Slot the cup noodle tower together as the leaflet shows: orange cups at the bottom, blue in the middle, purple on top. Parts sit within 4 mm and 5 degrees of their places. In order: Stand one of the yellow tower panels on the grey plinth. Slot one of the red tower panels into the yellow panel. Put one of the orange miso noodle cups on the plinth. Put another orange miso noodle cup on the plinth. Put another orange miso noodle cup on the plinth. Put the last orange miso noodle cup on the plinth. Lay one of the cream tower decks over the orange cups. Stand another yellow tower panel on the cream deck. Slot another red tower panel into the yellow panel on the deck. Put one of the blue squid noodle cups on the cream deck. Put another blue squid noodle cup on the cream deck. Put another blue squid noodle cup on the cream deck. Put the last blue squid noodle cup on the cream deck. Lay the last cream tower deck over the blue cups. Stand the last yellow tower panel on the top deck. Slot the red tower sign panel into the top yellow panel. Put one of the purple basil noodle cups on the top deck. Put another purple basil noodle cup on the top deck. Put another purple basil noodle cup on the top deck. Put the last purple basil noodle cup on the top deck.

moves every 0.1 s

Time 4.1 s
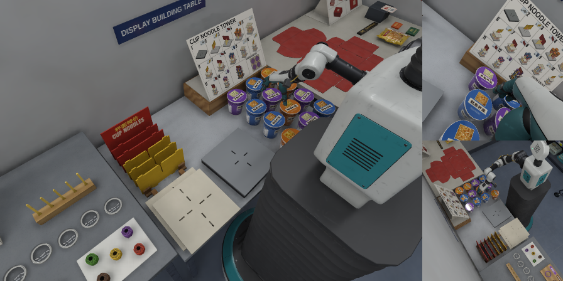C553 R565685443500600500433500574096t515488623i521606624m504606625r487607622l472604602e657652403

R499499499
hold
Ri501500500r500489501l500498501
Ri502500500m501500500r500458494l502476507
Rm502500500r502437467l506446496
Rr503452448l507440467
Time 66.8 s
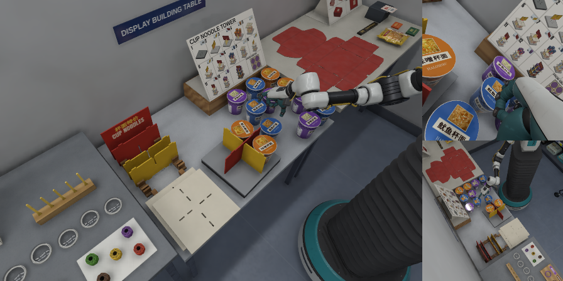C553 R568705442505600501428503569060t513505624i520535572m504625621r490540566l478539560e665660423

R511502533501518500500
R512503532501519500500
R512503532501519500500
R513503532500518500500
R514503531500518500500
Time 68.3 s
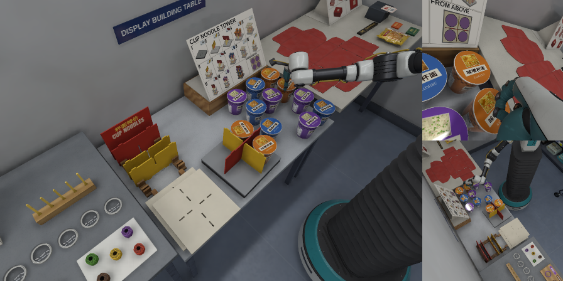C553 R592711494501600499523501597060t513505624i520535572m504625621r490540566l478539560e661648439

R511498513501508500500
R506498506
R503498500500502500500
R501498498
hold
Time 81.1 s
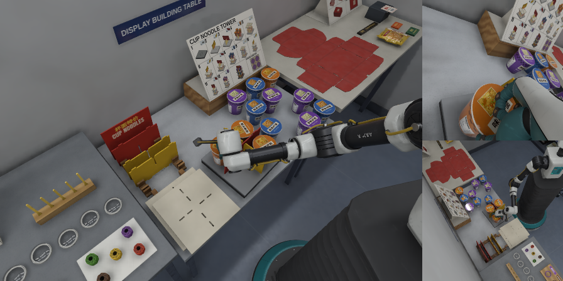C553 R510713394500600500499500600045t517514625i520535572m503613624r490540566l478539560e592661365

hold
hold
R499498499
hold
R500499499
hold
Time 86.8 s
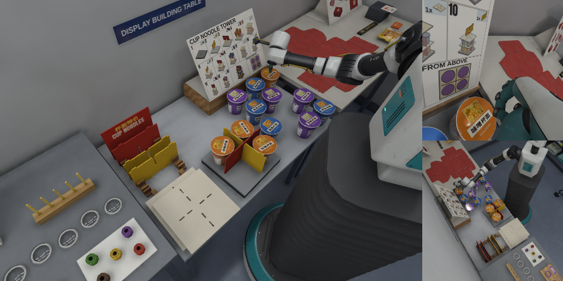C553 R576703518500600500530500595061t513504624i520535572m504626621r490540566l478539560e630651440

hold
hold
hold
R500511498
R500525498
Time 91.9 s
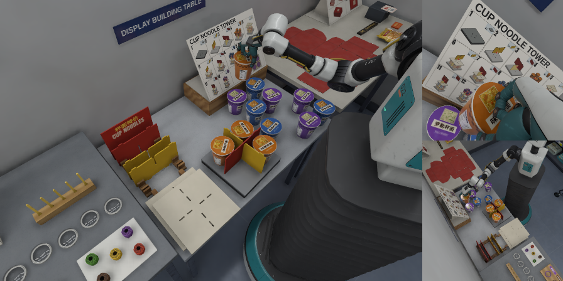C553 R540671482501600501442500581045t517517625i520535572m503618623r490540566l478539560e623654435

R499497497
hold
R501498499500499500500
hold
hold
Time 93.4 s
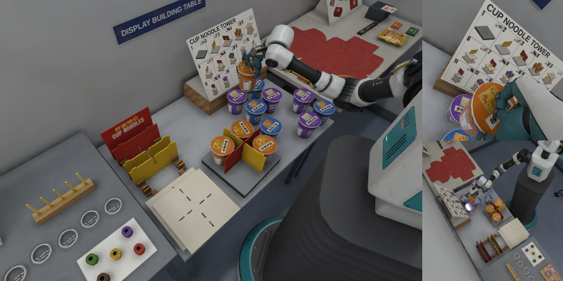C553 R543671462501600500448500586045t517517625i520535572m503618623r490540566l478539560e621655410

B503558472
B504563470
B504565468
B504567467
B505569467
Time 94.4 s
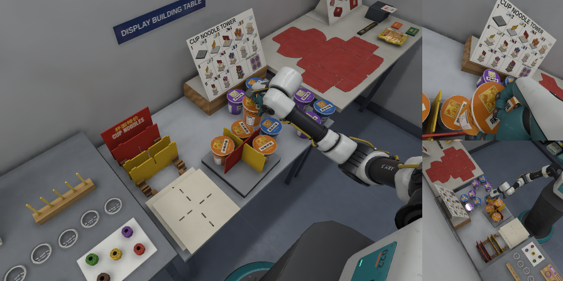C553 R542671410501600500471500596045t517517625i520535572m503618623r490540566l478539560e606654341

B504565469
B504563470
B504558471
B503553474
B503550476
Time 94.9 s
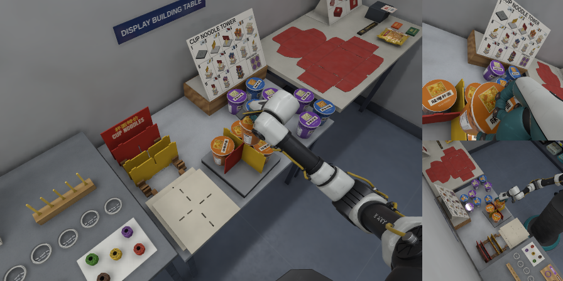C553 R538671390501600500481500598045t517517625i520535572m503618623r490540566l478539560e593654312

B503545479
B502538482
B501531485
B501525487
B501518491
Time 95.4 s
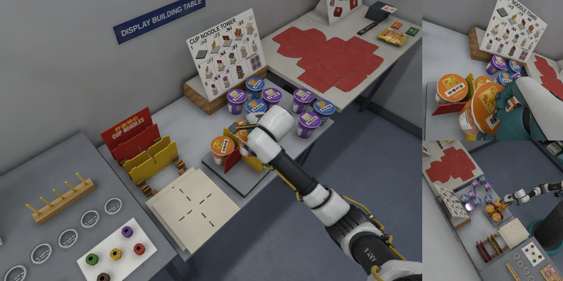C553 R534671376501600500488500599045t517517625i520535572m503618623r490540566l478539560e584654295

B500511495
hold
hold
R500500499
R499508496
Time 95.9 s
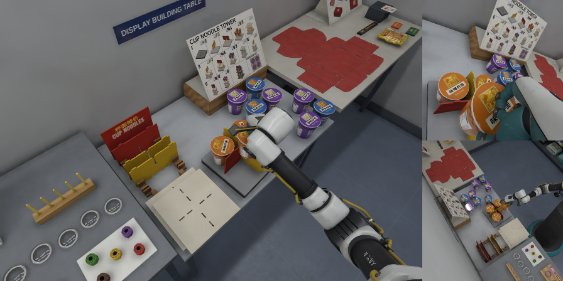C553 R534672375501600500489500599045t517517625i520535572m503618623r490540566l478539560e583654293

R497518493
R498529493
R500538495500500501500
R500541498
R500542499
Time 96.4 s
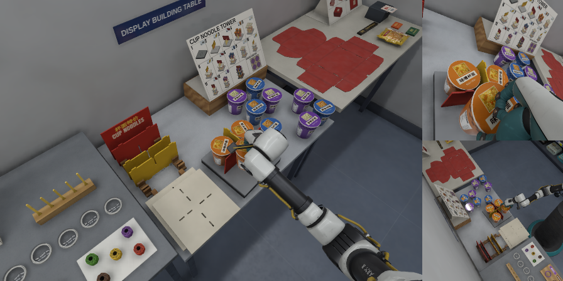C553 R534689373500600499489501599045t517517625i520535572m503618623r490540566l478539560e582660285

R500541499
R500540499
R499534499
R500527498
R500519498
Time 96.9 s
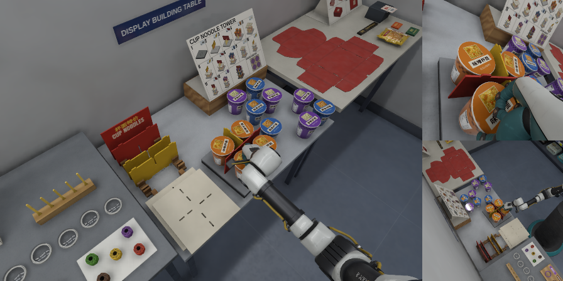C553 R534711373500600499488501599045t517517625i520535572m503618623r490540566l478539560e577664279

R499513499
R499506499
hold
hold
Rt496484499m500510497
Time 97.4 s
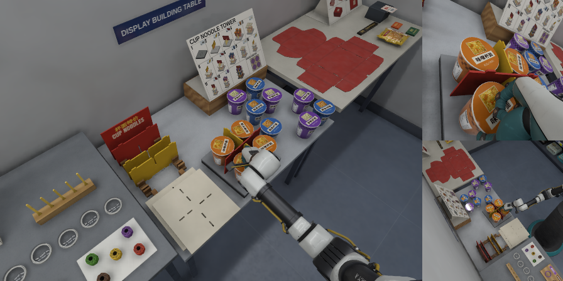C553 R534714373500600500488500599045t517517625i520535572m503618623r490540566l478539560e576665278

Rt495478498m500512495
Rt496479498m500514493
Rt498492499m500504498
Rt500503500m501497502
Rt500507501m501494504
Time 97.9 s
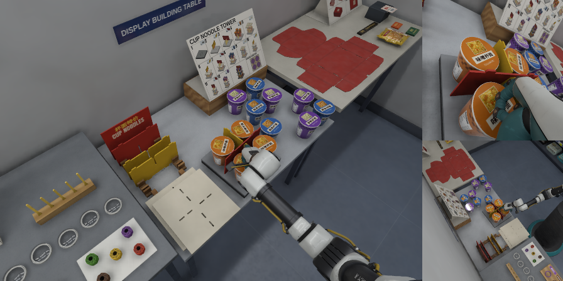C553 R534714373500600500489500599068t512499623i520535572m504628619r490540566l478539560e576665278

Rt501506501
Rt500504501
hold
hold
R500494500t500501500
R500489500
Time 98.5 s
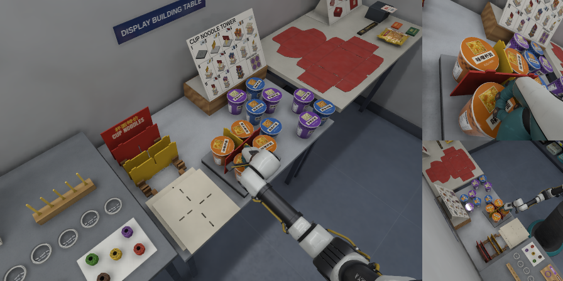C553 R534713373500600500489500599061t512504624i520535572m504625621r490540566l478539560e576664278

R499485499
R499484499
R500484499
R500486499
R499491499
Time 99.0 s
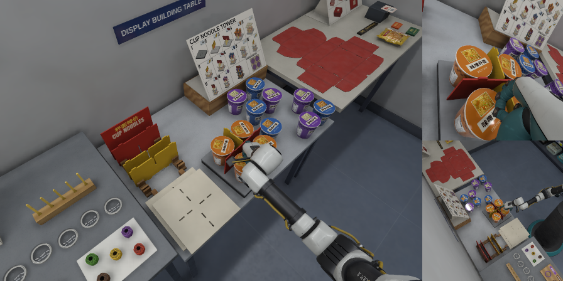C553 R534706373500600500489500599061t513505624i520535572m504625621r490540566l478539560e578663280

hold
hold
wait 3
R499499500
hold
hold
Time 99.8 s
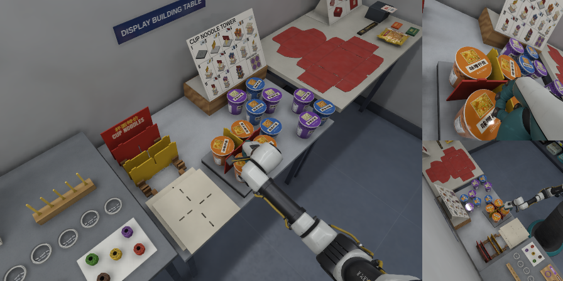C553 R533705373500600500489500599061t513505624i520535572m504625621r490540566l478539560e578663280

hold
R501492493498504501500t502511500i500503529m502469504
R503487486495508502500i503528552
R506484481492511502500t502511500i504532545
R507483479490514503500t501511500m501488500
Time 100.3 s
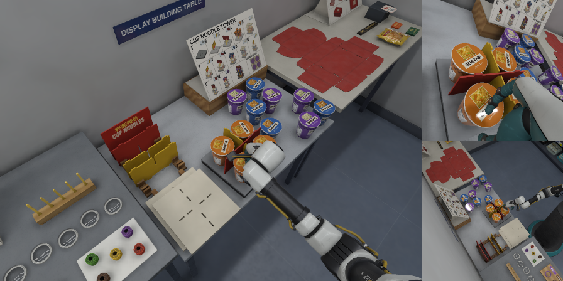C553 R535700367496600492502509600046t515517625i523562624m506595625r490540566l478539560e580663280

R508487480490516503500t501511500m501488500
R510493483489516503500t500506500m500488500
R511500485488515503500t500505500m500488500
R512504488488515503500m500488500
R512508489489516504500m500488500
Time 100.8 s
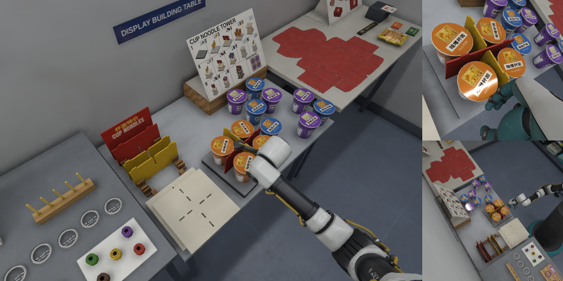C553 R541700359485595474529529591028t515527625i523565625m506574625r490540566l478539560e586660282

R511511490489515504500m500495500
R509513490489515505500t500507498i500497499m500500499l500500499
R507513489489515505500t500501500i500501500m500495500l501500500
R505515489490515506500t500504499i500499500m500497500
R503516489490515507500t501508498i500496499m500495499r500500497l500500498
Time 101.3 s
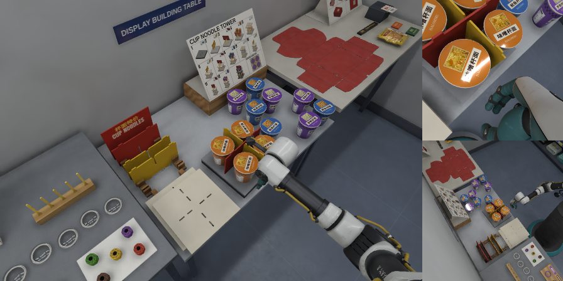C553 R544707353468587464547548574021t515530624i523565625m506568625r490540566l479539559e592657283

R501517488491515507500t500498500i500501500m500498500r500500501l500499500
R499517487492515507500r500500501l500500501
R496518487492515509500
R494520486492515509500
R492520486493515509500
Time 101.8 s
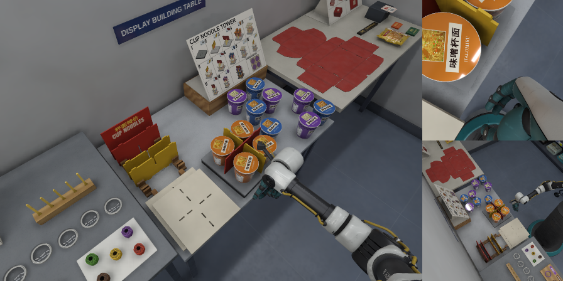C553 R542718346442573463556568547022t515529624i523566625m506566625r490540566l479539560e596656281

R491521485493515510500
R491519485494515510500
R490518485495516510500
R489517484495516511500
R489516483495515511500
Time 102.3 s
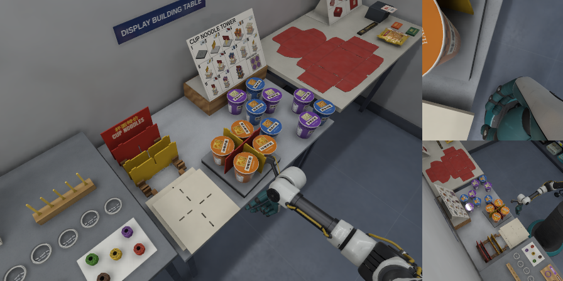C553 R536728339420556476551583523022t515529624i523566625m506566625r490540566l479539560e598658274

R489513484496515511500
R488512483497516511500
R487510483498515511500
R487508483498515511500
R487506482498515512500
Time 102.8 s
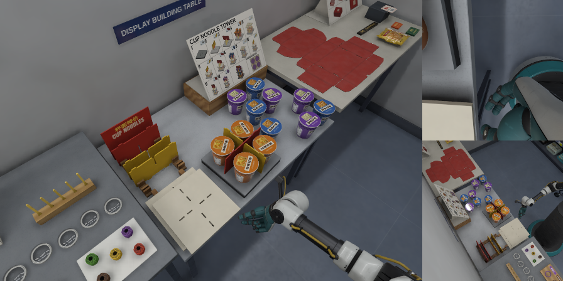C553 R530733331408539497539592506022t515529624i523566625m506566625r490540566l479539560e601661263

R486505482499516512500
R486503483500516512500
R486503482500515511500
R486502482501515511500
R486500483502515511500
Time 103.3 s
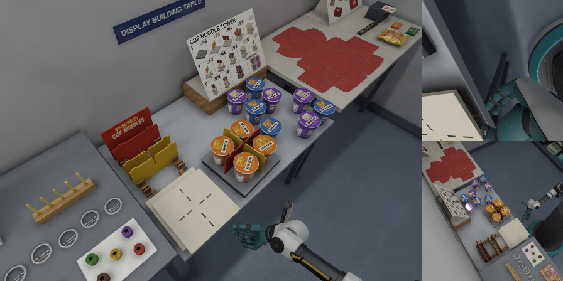C553 R522735323405518524518598498022t515528624i523566625m506566625r490540566l479539560e599664248

R487499483502515511500
R488498484502514510500
R490498488502511508500
R493498492502507505500
R496499496501504503500
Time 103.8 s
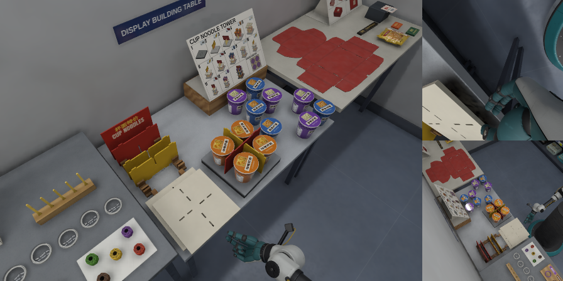C553 R517734316411500546500600500022t515528624i523566625m506566625r490540566l479539560e594666234

hold
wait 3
R498499500
hold
R498500501
hold
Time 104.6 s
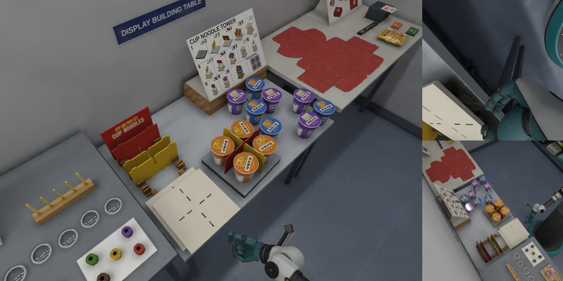C553 R517734316411500547499600500022t515528624i523566625m506566625r490540566l479539560e593666233

hold
hold
R493500508
R487502516500499499500
R484501518
R486500516
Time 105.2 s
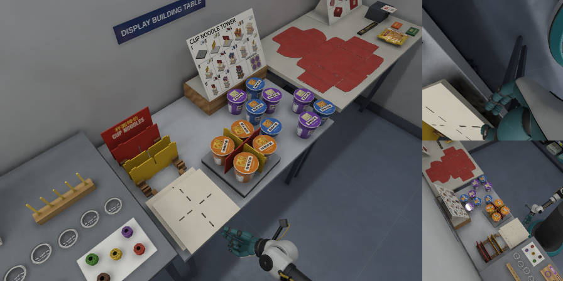C553 R513735322411500546500600500022t515528624i523566625m506566625r490540566l479539560e589668238

R488499513
R490499510
R493499506
hold
hold
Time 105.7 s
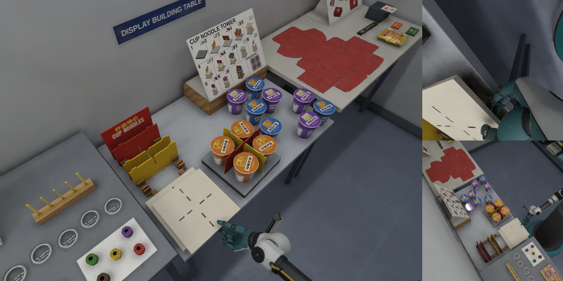C553 R509735326411500546500600500022t515528624i523566625m506566625r490540566l479539560e585670241

hold
hold
R500498499500501500500t500504500i500496500m500495500
R500497498
Rt500504500i500496500m500495500
Rt500503500i500496500m500495500
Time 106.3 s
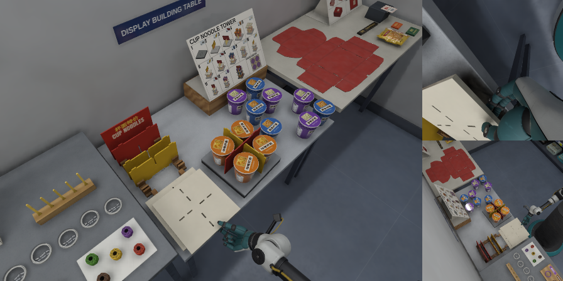C553 R509735326411500547500600499013t515533624i523561625m506560625r490540566l479539560e585669240

Rt500503500i500496500m500495500
Rt500503500i500495500m500495500
Rt500503500i500495500m500500499
Rt500499500i500495500
Rt500503499i500498499m500497499
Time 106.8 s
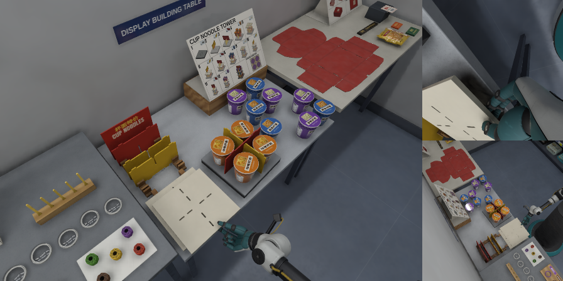C553 R509735326411500547500600499008t515534624i524556626m506558625r490540566l479539560e585669241

Rt501512496i499495497m499492498r500500498l500500498
Rt501513496l500499496
hold
Rl501499497
hold
hold
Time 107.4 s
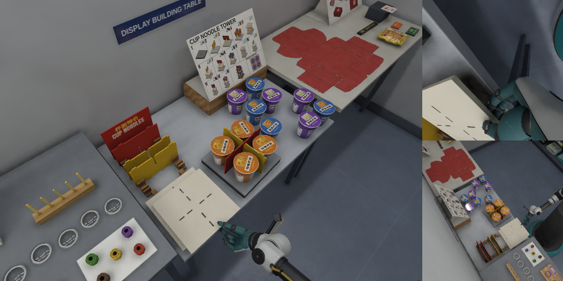C553 R509735326411500546500600500005t515536624i524556625m506555625r490540564l479538555e585669241

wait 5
R499497500501500501500
R499495500502500503500
R499492499502500503500
R499488499501500503500
R499483500
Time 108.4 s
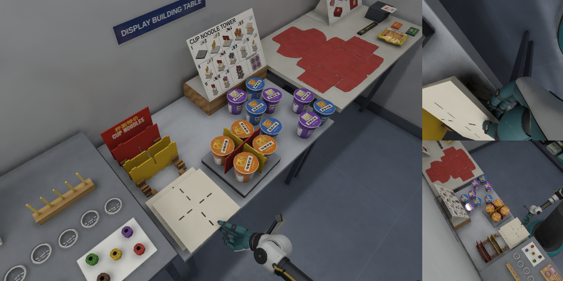C553 R509731326412496546496600502005t515536624i524556625m506555625r490540564l479538555e587669240

R500477501
R500469503501499500500
R501463506501497501500
R503460516501493502500
R505460527501490503500
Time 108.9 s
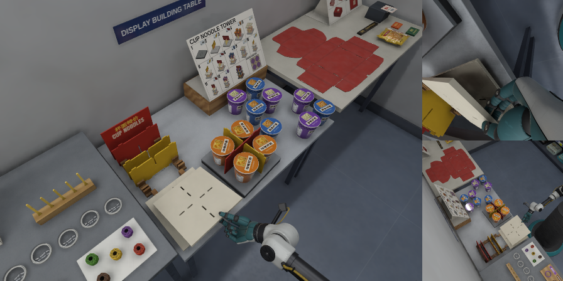C553 R510717328410495543495600502005t516534624i524556625m506554624r490540564l479538555e596665243

R506463535501489503500
R507465540502490502500
R510469542502492501500
R514474541501494501500
R519479541
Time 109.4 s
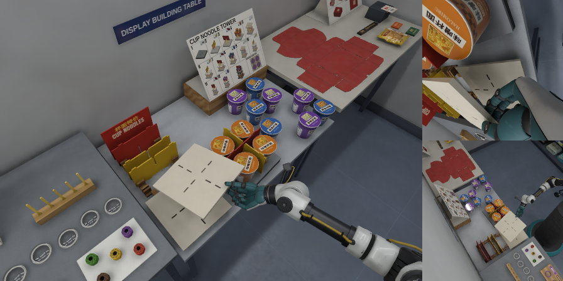C553 R516698350404491526491600503005t516535624i524556625m506554624r490540564l479538555e609652272

R523482542
R527483541
R529484538500501500500
R532485534500503500500
R534484532500503501500
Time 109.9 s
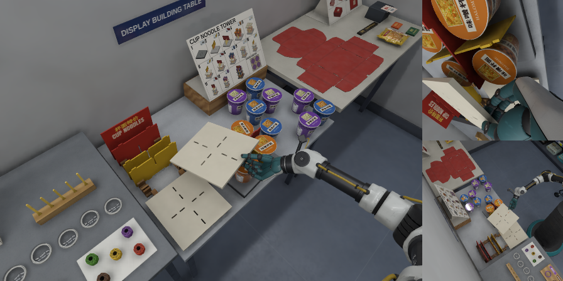C553 R531690372404491528491600503005t516535624i524556625m506554624r490540564l479538555e614636289

R537486528500503501500
R539490524500504502500
R540501518500506502500
R537510513501508502500
R527513506501507502500
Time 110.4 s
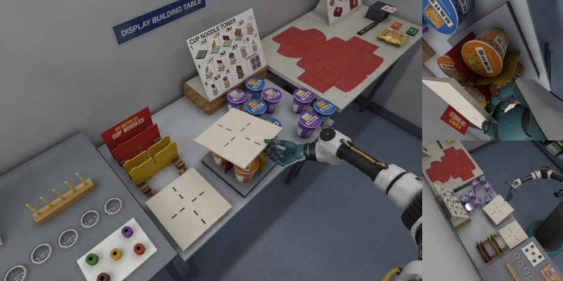C553 R551688384407488535489599504005t516535624i524556625m506554624r490540564l479538555e615629294

R517512502501505502500
R507506500
hold
hold
hold
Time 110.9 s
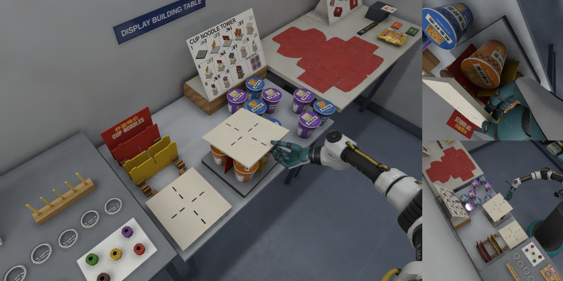C553 R557692385410486540487599506005t516534624i524556625m506554625r490540564l479538555e614631294

hold
R500498498
hold
hold
R499497499
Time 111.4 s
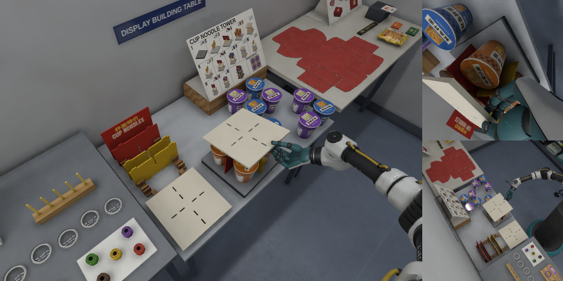C553 R558692385410486541487599505005t516534624i524556625m506554625r490540564l479538555e614631294

hold
R498497499
R489492499501499501500
R479486500502499501500
R467481499503498502500
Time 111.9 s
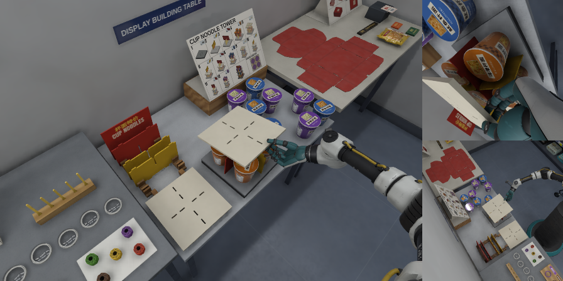C553 R552689385409485539486599507005t516535624i524556625m506554625r490540564l479538555e615630294

R459481496504498503500
R453485491506499504500
R452491486506500504500
R455494481506501505500
R460495479506501505500
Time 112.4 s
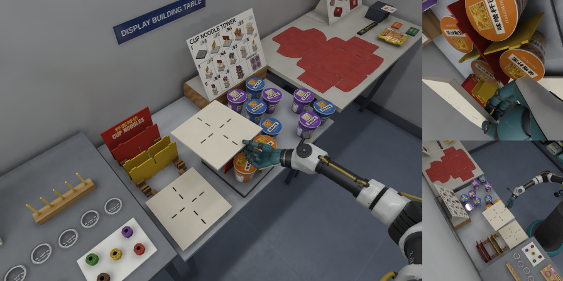C553 R528683378410474536479596517005t516535624i524556625m506554625r490540564l479538555e611638290

R470496481505500504500
R480497486503500503500
R489498493
hold
hold
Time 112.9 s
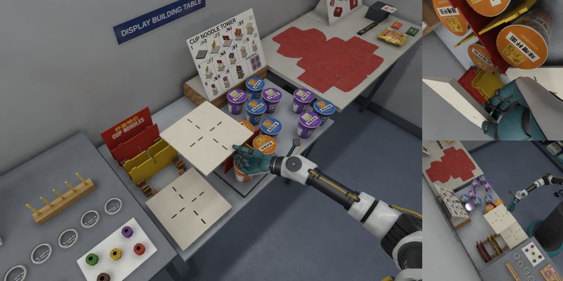C553 R521682374411470535476595520005t516535624i524556625m506554625r490540564l479538555e609644285

R499498499
hold
B498497500
B495491500
B492484500
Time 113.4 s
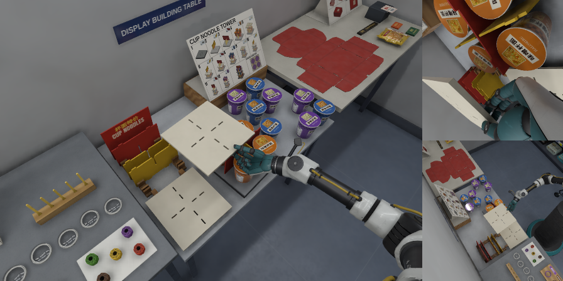C553 R523682374411470535476595520005t516535624i524556625m506554625r490540564l479538555e611644286

B489477500
B487472500
B485469500
B484467500
B484466500
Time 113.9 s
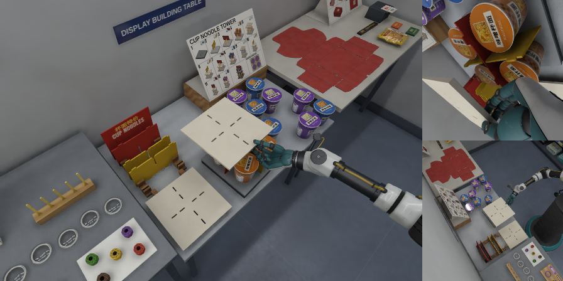C553 R541682380411470535476595520005t516535624i524556625m506554625r490540564l479538555e627644291

B484467500
B485470501
B487472501
B489477500
B492484500
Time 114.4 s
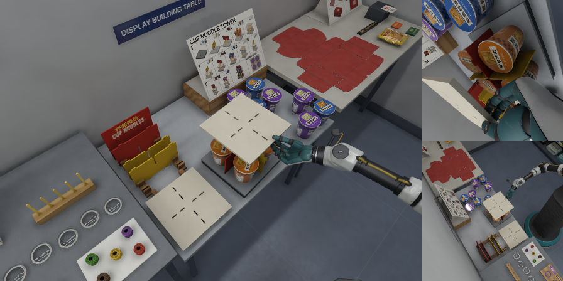C553 R557682384411470535475595520005t516535624i524556625m506554625r490540564l479538555e644644296

B495490500
hold
hold
hold
hold
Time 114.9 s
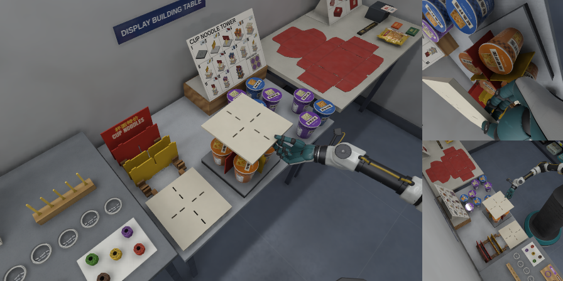C553 R558682385411470535476595520005t516535624i524556625m506554625r490540564l479538555e647644296

hold
hold
hold
hold
hold
hold
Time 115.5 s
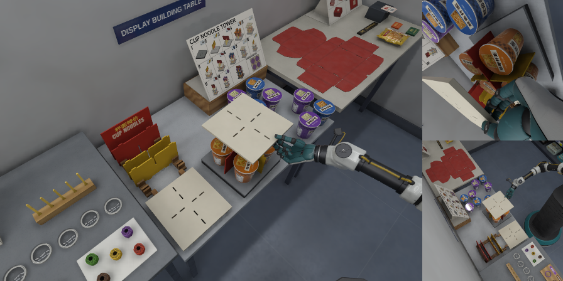C553 R558682385411470535476595520005t516535624i524556625m506554625r490540564l479538555e647644297

R498508499
R498519500
R497525499
R497526499
R498527499501500500500
